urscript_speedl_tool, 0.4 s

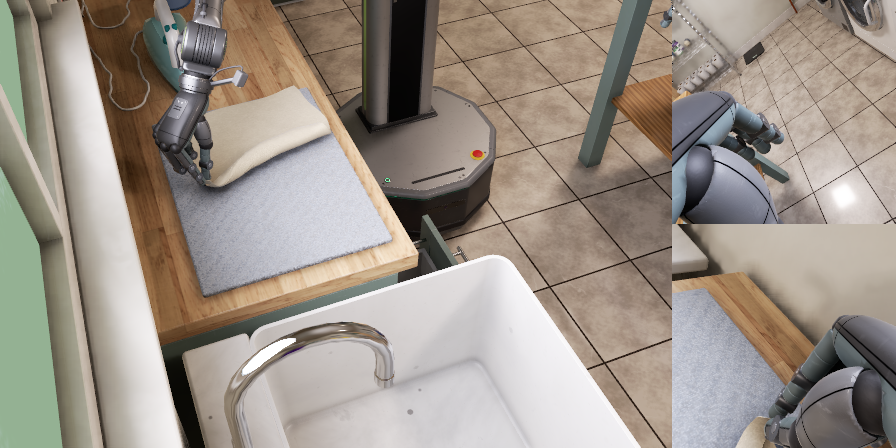R -287 956 1015, 16 98 -13, -64 0 -77, 0, tips 18 46 149, 20 61 149, 7 54 74, -12 51 67, -26 50 61. L 705 873 1314, 0 100 0, -34 0 94, 114, tips 18 13 147, 25 -124 148, 5 -124 149, -15 -125 145, -33 -123 122. Camera 1879, -2 73 68, 100 3 0

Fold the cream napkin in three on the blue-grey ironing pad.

speedl(in_tool([-0.018, -0.023, -0.021, 0.06, 0.02, 0.20]), a=5) # right
rq_move(255) # right
set_thumb([0.000, 0.000, 0.000]) # right
set_index([0.000, 0.000, 0.000]) # right
set_middle([0.000, 0.000, 0.000]) # right
set_ring([0.000, 0.000, 0.000]) # right
set_little([0.000, 0.000, 0.000]) # right
speedl(in_tool([0.000, 0.000, 0.000, 0.00, 0.00, 0.00]), a=5) # left
rq_move(0) # left
set_thumb([0.000, 0.000, 0.000]) # left
set_index([0.000, 0.000, 0.000]) # left
set_middle([0.000, 0.000, 0.000]) # left
set_ring([0.000, 0.000, 0.000]) # left
set_little([0.000, 0.000, 0.000]) # left
